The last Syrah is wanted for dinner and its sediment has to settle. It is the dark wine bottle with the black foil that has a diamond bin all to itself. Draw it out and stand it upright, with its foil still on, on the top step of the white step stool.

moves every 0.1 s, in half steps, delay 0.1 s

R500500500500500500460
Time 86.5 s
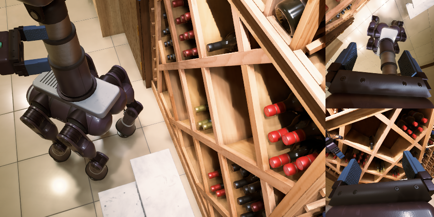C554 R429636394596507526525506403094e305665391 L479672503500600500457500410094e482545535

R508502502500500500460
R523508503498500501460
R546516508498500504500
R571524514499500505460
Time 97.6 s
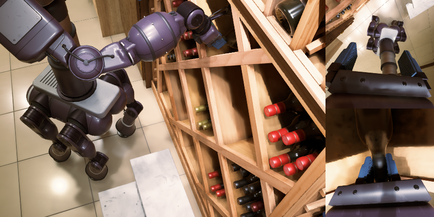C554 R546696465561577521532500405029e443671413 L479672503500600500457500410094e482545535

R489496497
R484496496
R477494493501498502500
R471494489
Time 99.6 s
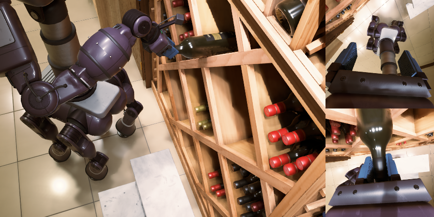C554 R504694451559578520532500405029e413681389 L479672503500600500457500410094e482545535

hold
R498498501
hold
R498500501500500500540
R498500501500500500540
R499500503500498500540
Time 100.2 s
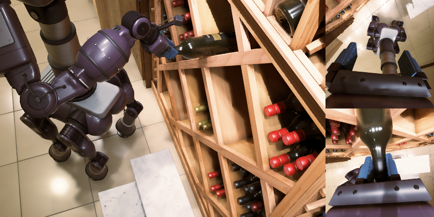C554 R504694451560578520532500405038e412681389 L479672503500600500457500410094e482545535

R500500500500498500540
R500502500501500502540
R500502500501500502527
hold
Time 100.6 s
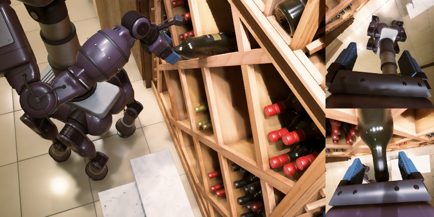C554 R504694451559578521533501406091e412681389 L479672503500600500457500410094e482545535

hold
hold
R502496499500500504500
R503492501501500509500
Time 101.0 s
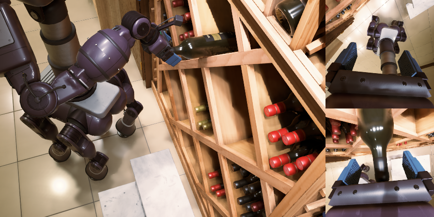C554 R504694451558579521533501406094e413681389 L479672503500600500457500410094e482545535

R512490505505500516500
R520492507508498525500
R533494509508498530500
R541500511509498532500
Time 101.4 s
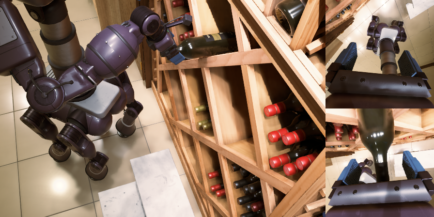C554 R510692453541587526533513406094e421676391 L479672503500600500457500410094e482545535

R546506515510498529500
R546510515509498527500
R546514515508498525500
R544516516508498525500
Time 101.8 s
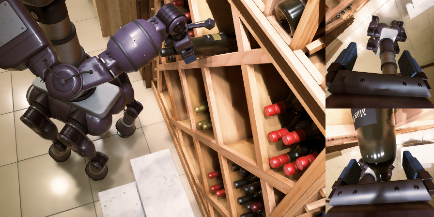C554 R520695456521592533531526408094e434671400 L479672503500600500457500410094e482545535

R539518519507498524500
R532516516505498520500
R523512512504500514500
R511508507502500508500
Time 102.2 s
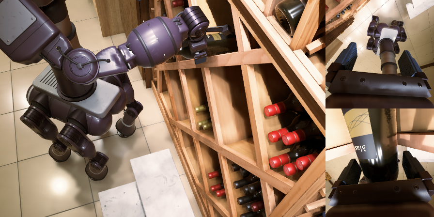C554 R526698459509593537528533410094e443667409 L479672503500600500457500410094e482545535

R504504502
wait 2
R500500500500500500460
R500500500500500500460
R500500500500500500460
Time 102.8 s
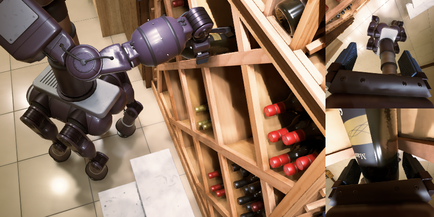C554 R526699459507592537528534410093e444666409 L479672503500600500457500410094e482545535

hold
R500500500500500500460
R500500500500500500460
R500500500500500500490
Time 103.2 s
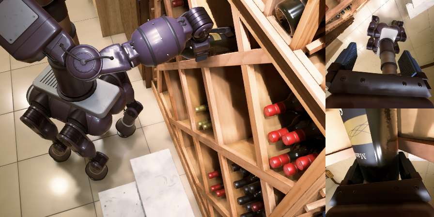C554 R526699459507592537528534410073e444666409 L479672503500600500457500410094e482545535

R492498498504502502490
R481498495509502504490
R462494487517502506500
R446492483527502510500
R441490481530504512500
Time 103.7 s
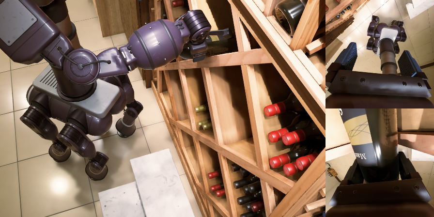C554 R520698457505587549525546415073e438671405 L479672503500600500457500410094e482545535

R445490486534504515500
R456490489536504514500
R467490491535504512500
R473488493535504512500
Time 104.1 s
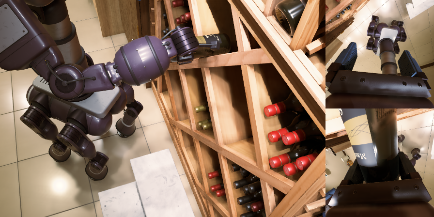C554 R510697455499572569517569429073e428679401 L479672503500600500457500410094e482545535

R475488494536504514500e475532508
R475490494536504514500e475532512
R478490494536504514500
R477488493536504514500
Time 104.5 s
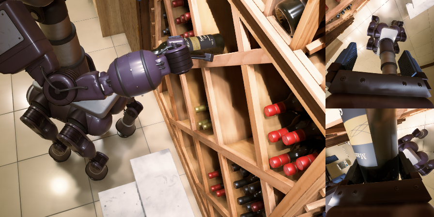C554 R506696453496553584509584447073e423686404 L479672503500600500457500410094e482545535

R475486494535504512500
R474486492535506512500
R472484491535506512500
R460484487534506515500
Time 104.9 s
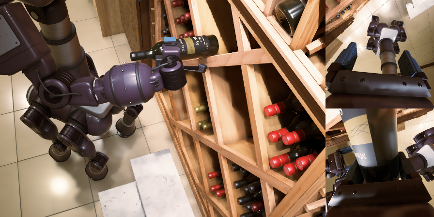C554 R499693452494526596496596474073e417692406 L479672503500600500457500410094e482545535

R450486483529506522500
R444494479521506527500
R447506480511504535500
R458510480506506534500e455518494
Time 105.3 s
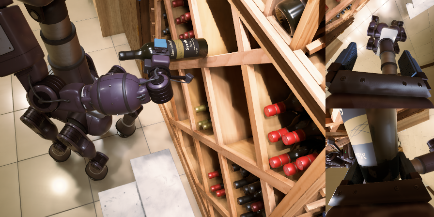C554 R488693447495510599473596489073e405697404 L479672503500600500457500410094e482545535

R470520480502508531500
R481532479498512529500
R486540476498514529500
R489542474501518525500
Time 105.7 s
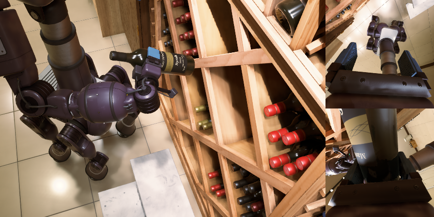C554 R484699443500511599451587490073e397699402 L479672503500600500457500410094e482545535

R491544473502520524500
R494540474504522523500
R495540475506522522500
R498540476506524522500
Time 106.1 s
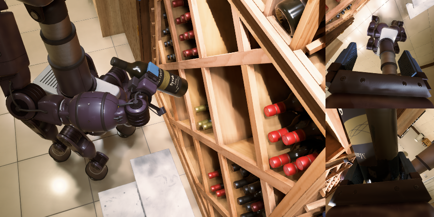C554 R482710437515511598431572502073e390701402 L479672503500600500457500410094e482545535

R498538476508526521500
R498536476509528520500e467516515
R499536475509530520500e466518517
R500538477508530518500e468516516
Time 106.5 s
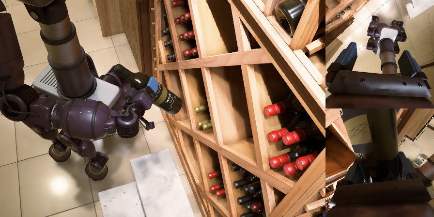C554 R482719432531511594422559519073e382704404 L479672503500600500457500410094e482545535

R500538477509530516500e469514518
R501538478509530516500e470514520
R500538479509530516500e471514522
R501538481511530515500e472514523
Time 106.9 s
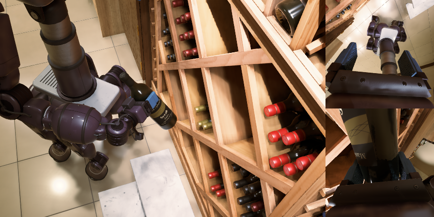C554 R482729426553512584421544543073e376707408 L479672503500600500457500410094e482545535

R501538481511532515500e473514525
R501540481511532515500e474514527
R500538479510532513500e477514528
R501536481509532511500e479514531
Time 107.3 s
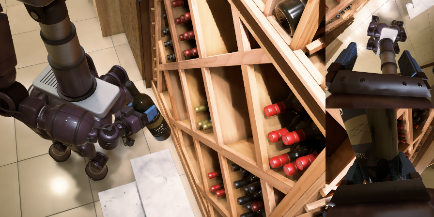C554 R483738422568513572428532562073e370710413 L479672503500600500457500410094e482545535

R502538483509532511500e480514533
R502538483511534510500e484512532
R502540483511534510500e486512536
R502540483511534510500e489512537
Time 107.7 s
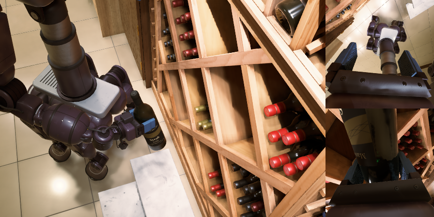C554 R483748417585517551447519582073e367713420 L479672503500600500457500410094e482545535

R500544484509534511500e493512539
R502546483511534510500e498510540
R501548486510534508500e504510542
R502548487510534508500e507510544
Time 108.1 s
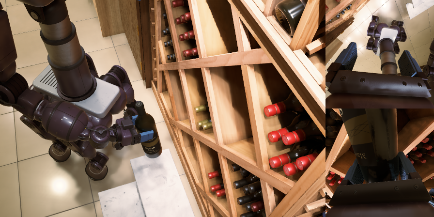C554 R483759413593521529469509595073e367715428 L479672503500600500457500410094e482545535

R503546485510534508500e513510546
R503550485509534507500e522508550
R501558486509534507500e533506553
R502570487506530506500e552502549
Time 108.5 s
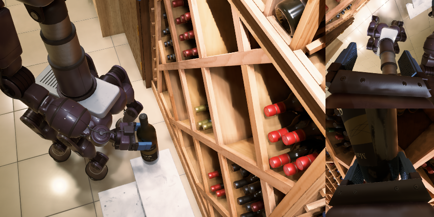C554 R484770409596525508491503600073e372717439 L479672503500600500457500410094e482545535

R504578491505522504500e569496534
R502570496504512502500e571492514
R502556499503506501500e561490497
R502536499
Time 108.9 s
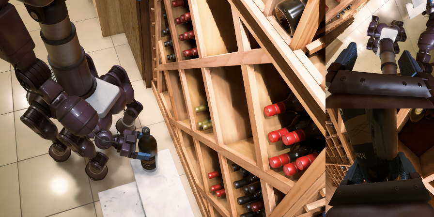C554 R484787407596528495506499600073e387715443 L479672503500600500457500410094e482545535

R501518502
R500504500
hold
hold
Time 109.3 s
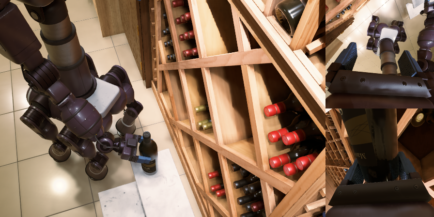C554 R484791407596529494506499600073e391714441 L479672503500600500457500410094e482545535

R498496501
hold
R500500500
R500502500
R500502500
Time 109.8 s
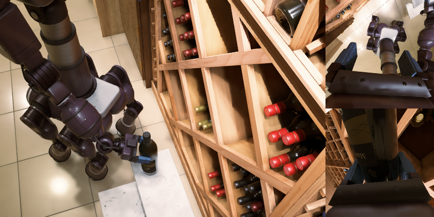C554 R484792407596528494506499600073e392714440 L479672503500600500457500410094e482545535

R498504501498502501500
R500502500
R498504501
R500504500
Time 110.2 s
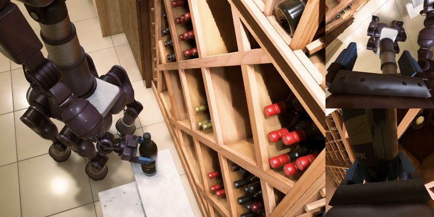C554 R484793407595529493507499600073e394713440 L479672503500600500457500410094e482545535

R500504500
R497496499501500497500
hold
R500496500
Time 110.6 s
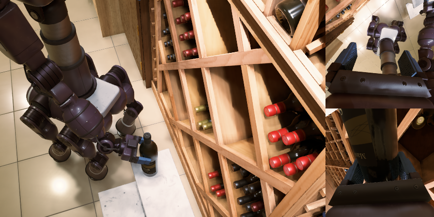C554 R484794407596529493507499600073e394713440 L479672503500600500457500410094e482546535

hold
hold
hold
R500500500498498501521
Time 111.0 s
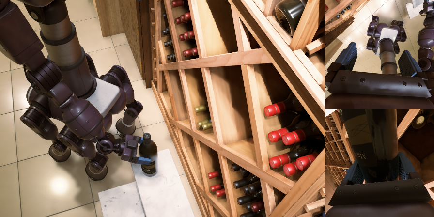C554 R484794407595529493507499600073e394713440 L479672503500600500457500410094e482545535

hold
hold
hold
R497502502
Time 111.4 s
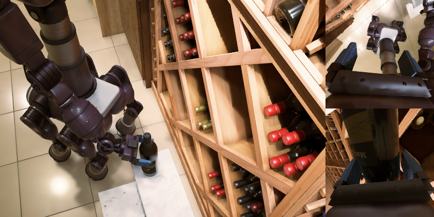C554 R484794407595529494506500600094e394713439 L479672503500600500457500410094e482545535

hold
R494500501
R484498500
R467496503
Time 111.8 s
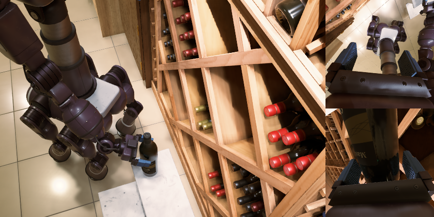C554 R483793407595529494506500600094e391714440 L479672503500600500457500410094e482546535

R446488504
R429482505
R421474507
R421466507
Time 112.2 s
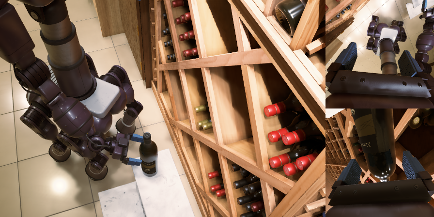C554 R469789408595530494507500600094e372718447 L479672503500600500457500410094e482546535

R426462504
R438464504e421496523
R458472504
R478482501
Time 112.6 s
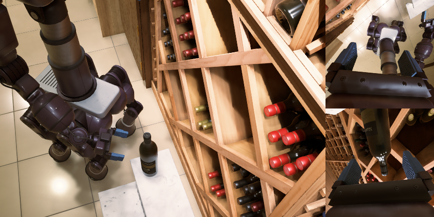C554 R456782409595530494507500600094e355717452 L478672503500600500457500410094e482546535

R491492501
hold
hold
hold
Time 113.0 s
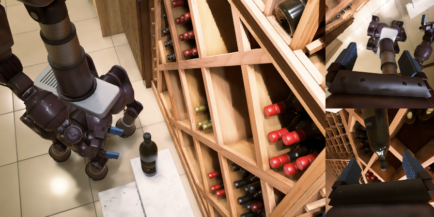C554 R454781409595529494507500600094e353717452 L479672503500600500457500410094e482546535

hold
hold
hold
hold
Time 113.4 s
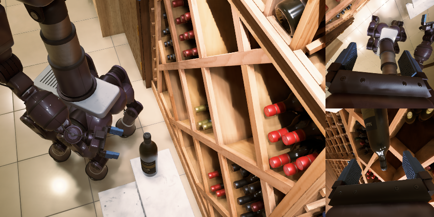C554 R454781409595529494507500600094e353717452 L479672503500600500457500410094e482545535

hold
hold
hold
hold
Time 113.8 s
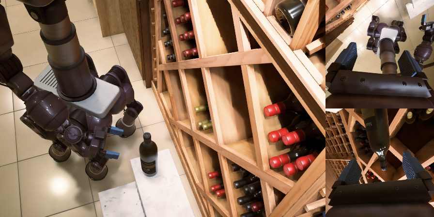C554 R454781409595529494507500600094e353717452 L479672503500600500457500410094e482545535

done
